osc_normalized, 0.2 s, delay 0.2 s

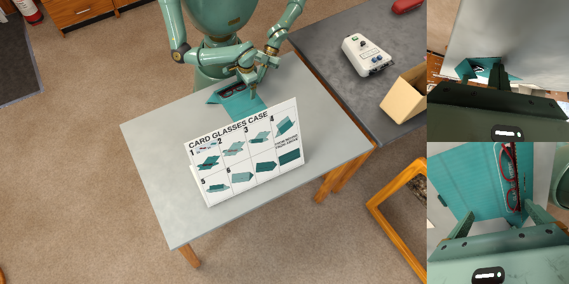R 414 -84 44, 5 0 -100, -100 0 -5, 110. L 386 3 17, 35 -59 -73, 86 51 0, 0. Base. Camera 1178 -553 1201, -45 17 -88, 45 89 -6

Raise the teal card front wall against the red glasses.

[0.015, 0.001, -0.019, 0.000, 0.000, 0.000, -0.99, 0.000, 0.000, 0.000, 0.000, 0.000, 0.000, 1.00, 0.000, 0.000, 0.000]
